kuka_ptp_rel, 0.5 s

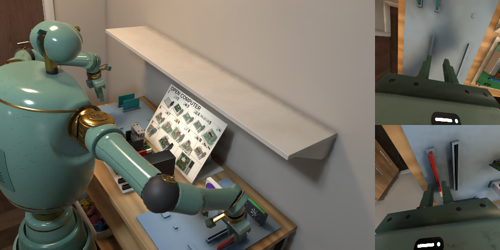R joints 93 102 -110 91 106 -57 -162, 336 -641 64, 25 -5 -97, 23 97 1, 21. L joints 77 65 -73 113 104 -98 64, 484 314 146, 20 -4 -98, -23 -97 0, 29. Torso joints 301. Base. Camera -404 -942 964, 68 51 -53, 66 -75 11

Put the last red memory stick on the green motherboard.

R: PTP_REL {A1 -1.20, A2 -1.46, A3 -2.54, A4 -1.41, A5 -0.16, A6 4.85, A7 -1.97}
R: GRIP(17.6)
L: PTP_REL {A1 0.02, A2 -0.03, A3 -0.01, A4 0.03, A5 0.00, A6 -0.04, A7 0.07}
